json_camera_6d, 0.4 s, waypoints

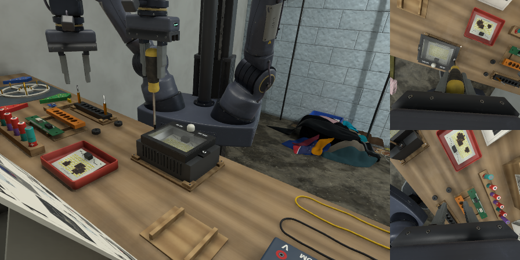R -315 -139 698, -5 90 44, -89 16 -43, 39. L -97 -137 612, -5 90 44, -91 -22 35, 29. Base. Camera 1163, 5 -90 -43
{"right": {"position": [-0.315, -0.139, 0.698], "rotation": [0.459, 0.407, -0.789, -0.887, 0.163, -0.432], "gripper": 0.039}, "left": {"position": [-0.097, -0.137, 0.612], "rotation": [-0.406, 0.380, -0.831, -0.912, -0.217, 0.347], "gripper": 0.029}, "base": [0.000, 0.000, 0.000]}

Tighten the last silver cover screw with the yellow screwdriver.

{"right": {"position": [-0.315, -0.139, 0.698], "rotation": [0.459, 0.407, -0.790, -0.887, 0.163, -0.432], "gripper": 0.039}, "left": {"position": [-0.099, -0.137, 0.611], "rotation": [0.476, 0.398, -0.784, -0.878, 0.165, -0.449], "gripper": 0.000}, "base": [0.000, 0.000, 0.000]}
